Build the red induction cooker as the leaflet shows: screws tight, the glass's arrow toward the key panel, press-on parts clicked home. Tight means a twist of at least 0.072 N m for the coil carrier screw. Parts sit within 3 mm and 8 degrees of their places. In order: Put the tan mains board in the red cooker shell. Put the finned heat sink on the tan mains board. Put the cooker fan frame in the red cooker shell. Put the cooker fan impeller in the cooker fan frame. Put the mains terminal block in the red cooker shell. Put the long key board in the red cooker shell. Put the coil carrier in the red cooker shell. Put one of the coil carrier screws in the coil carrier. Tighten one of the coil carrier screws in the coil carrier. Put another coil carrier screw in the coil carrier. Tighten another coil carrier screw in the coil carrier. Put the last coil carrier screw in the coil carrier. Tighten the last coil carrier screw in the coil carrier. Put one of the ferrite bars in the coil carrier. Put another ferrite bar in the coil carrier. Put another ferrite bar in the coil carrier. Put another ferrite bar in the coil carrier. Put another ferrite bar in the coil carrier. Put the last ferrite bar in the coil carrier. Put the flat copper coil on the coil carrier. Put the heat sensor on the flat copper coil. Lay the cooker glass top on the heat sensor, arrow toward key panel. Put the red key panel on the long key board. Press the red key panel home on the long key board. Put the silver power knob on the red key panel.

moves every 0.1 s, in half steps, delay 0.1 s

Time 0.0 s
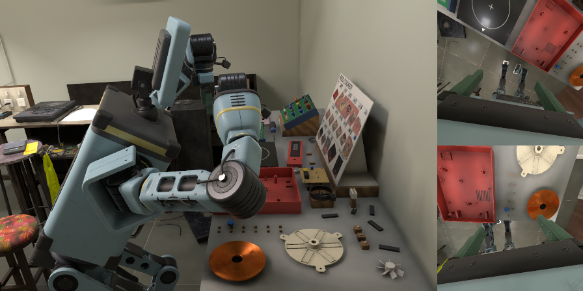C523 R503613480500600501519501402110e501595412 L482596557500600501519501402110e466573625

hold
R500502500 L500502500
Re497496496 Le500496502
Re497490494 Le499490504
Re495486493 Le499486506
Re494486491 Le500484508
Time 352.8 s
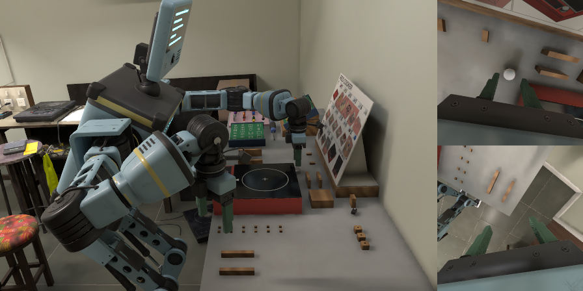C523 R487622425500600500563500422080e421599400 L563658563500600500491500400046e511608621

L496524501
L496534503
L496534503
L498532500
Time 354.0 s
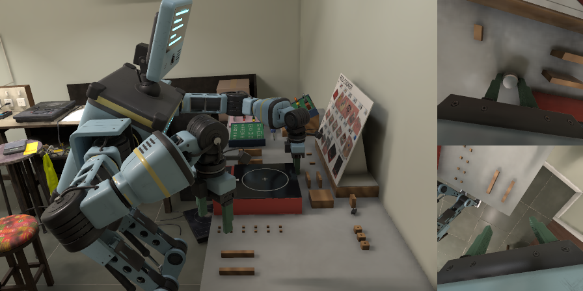C523 R487622425500600500563500422080e421599400 L563668563500600500491500400031e510613621

L500500500500500500490
L500500500500500500490
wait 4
L500480500
L500460498e502472502
L495434495
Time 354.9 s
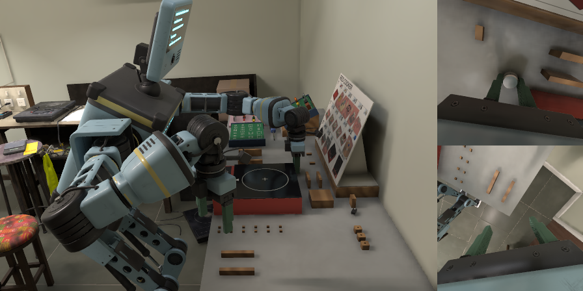C523 R488622425500600500563500422080e421599400 L563664563500600500491500400031e511610621

L488420490
L471416477
L454428464
L436448451
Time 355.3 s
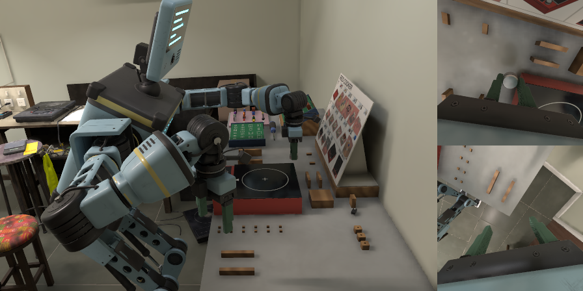C523 R487622425500600500563500422080e421598400 L557647559500600500491500400031e511603621

L423468439
L416486433e502492479
L414496433
L412500434
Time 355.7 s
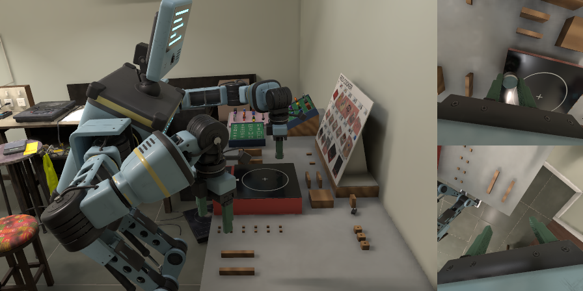C523 R487622425500600500563500422080e421598400 L539643545501600500491500400031e512601617

L413500431
L414500433
L414500433
L414500433e498494445
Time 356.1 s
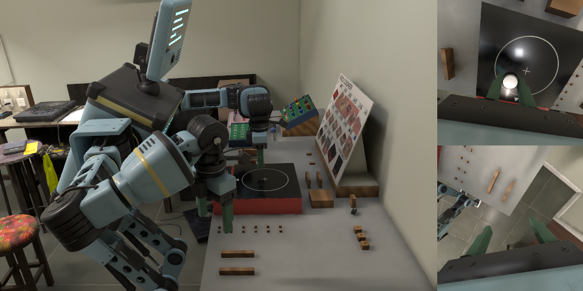C523 R487622425500600500563500422080e421598400 L520643531500600500491500400031e512602607

L411500432
L414500433
L418502436
L424504441
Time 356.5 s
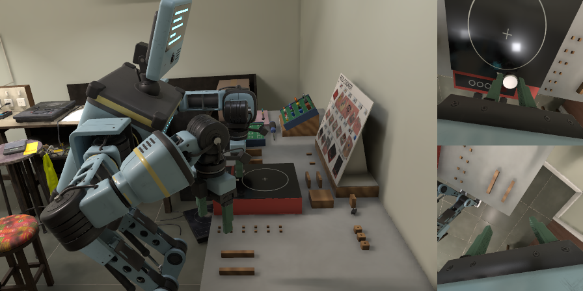C523 R487623425500600500563500422080e421598400 L502643517500600500491500400031e510601593

L433510448
L452520462
L474524481
L491516494
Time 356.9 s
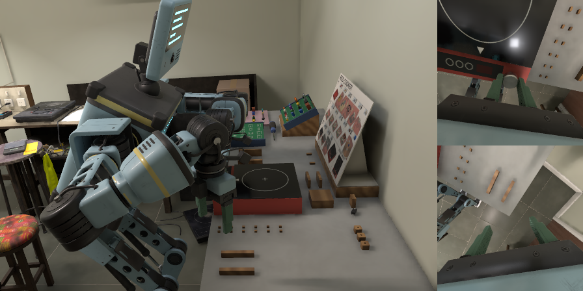C523 R487622425500600500563500422080e421598400 L491647509500600500491500400031e508603584

hold
L500500500
hold
L500502500
L500508500
L500514498
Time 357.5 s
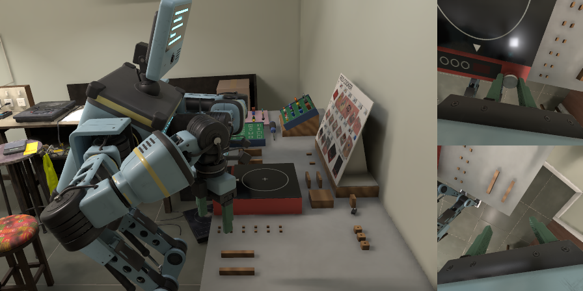C523 R487622425500600500563500422080e421598400 L491648508500600500491500400031e508604583

L500514498
L500512500
hold
L500502500
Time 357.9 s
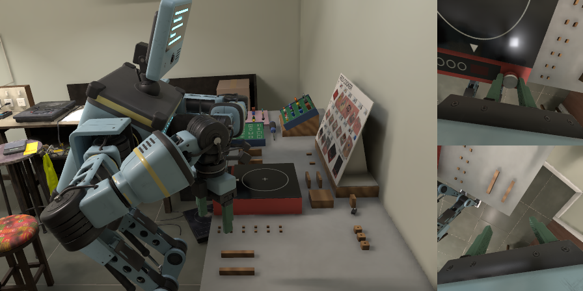C523 R487622425500600500563500422080e421598400 L490650508500600500491500400031e508605583

hold
hold
L500508500
L500514500
L500520500
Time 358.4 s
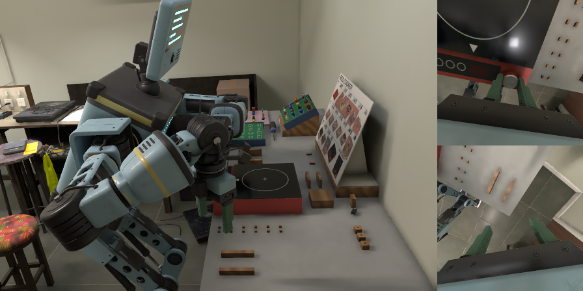C523 R487622425500600500563500422080e421598400 L490651508500600500491500400031e508606583

L500520500e500506500
Le500502502
hold
L500512500500500502500
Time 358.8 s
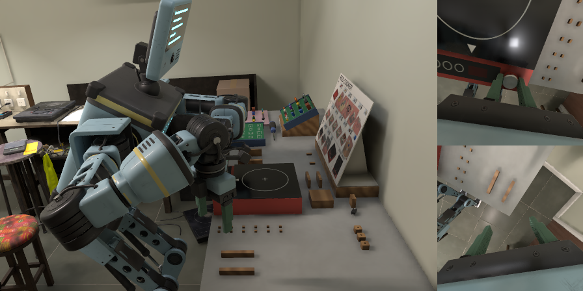C523 R487622425500600500563500422080e421598400 L490652508501600500491500400031e508606584

hold
hold
L500506500
L500502500500500500515
L500502500500500500508
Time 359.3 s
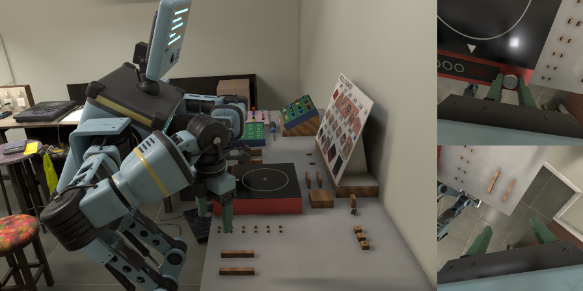C523 R487622425500600500563500422080e421598400 L490652508500600500491500400031e508606583

hold
hold
hold
hold
L500482502
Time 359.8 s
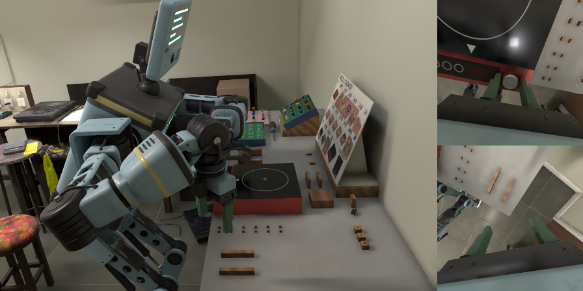C523 R487622425500600500563500422080e421598400 L491653508500600500491500400039e508606584

L502464508
L506454533
L513456565500500500531
L519464588e519476586
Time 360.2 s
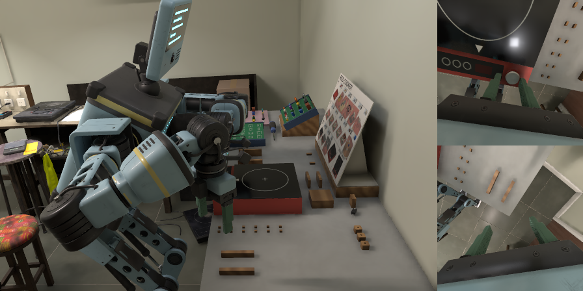C523 R487622425500600500563500422080e421598400 L491645513500600500491500400039e510603590

L521474598e515458601
L522478602e509462608
L520480606
L521482608
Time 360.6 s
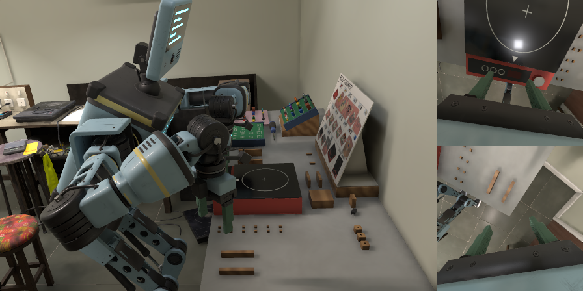C523 R487622425500600500563500422080e421598400 L496639534500600500491500400070e512596612

L521486608
L522484606
L522482606
L522482606e462482607
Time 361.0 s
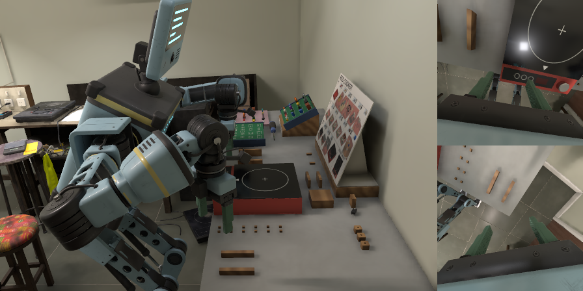C523 R487623425500600500563500422080e421598400 L501636557500600499491499400070e507597636

L520482606e451472607
L520482606e444482602
L520482606e441496593
L522482606e437504585
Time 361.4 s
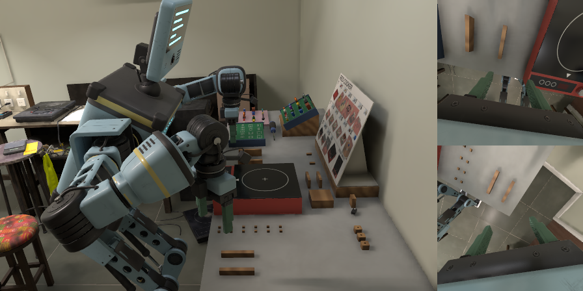C523 R487622425500600500563500423080e421599400 L505632580500600499491499400070e496593658

L522484606e434504578
L520484606
L520482606
L520482606
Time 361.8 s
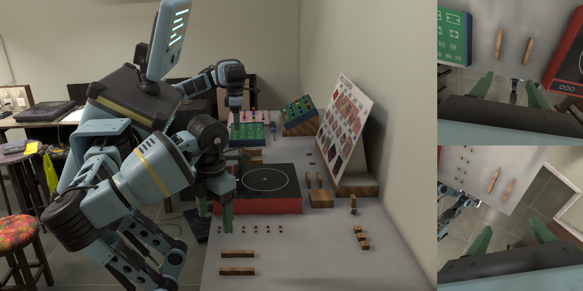C523 R487622425500600500563500422080e421598400 L510628603500600499491499400070e481595674

L522484604
L521484600
L519484590
L513488569
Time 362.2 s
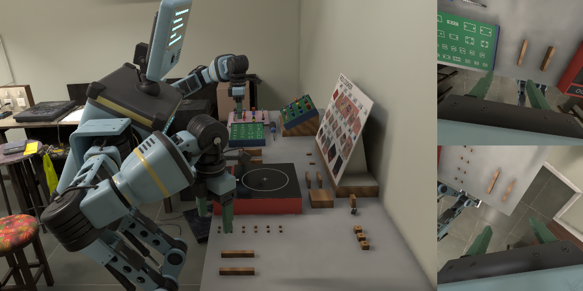C523 R487622425500600500563500422080e421598400 L515624625500600499491499400070e468596683

L509494547
L505496524
hold
hold
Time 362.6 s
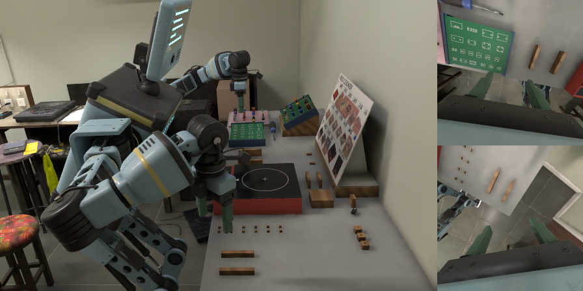C523 R487622425500600500563500422080e421598400 L516623633500600500491500400070e465597684

hold
hold
hold
hold
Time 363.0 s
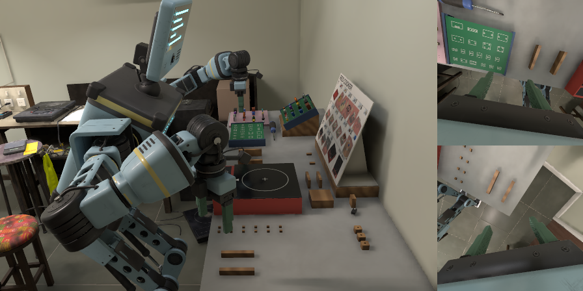C523 R487622425500600500563500422080e421598400 L516623633500600500491500400070e465597684

hold
hold
hold
hold
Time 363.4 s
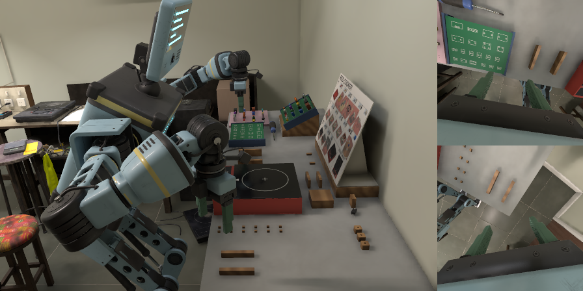C523 R487622425500600500563500422080e421598400 L516623633500600500491500400070e465597684

hold
hold
hold
hold
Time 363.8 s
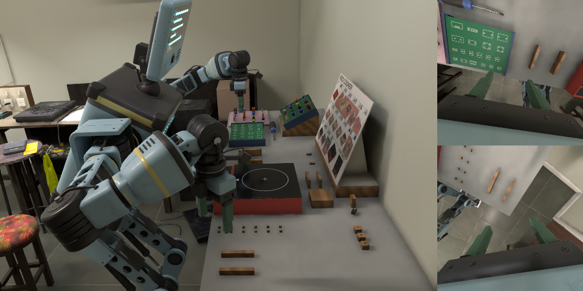C523 R487622425500600500563500422080e421598400 L516623633500600500491500400070e465597684

done
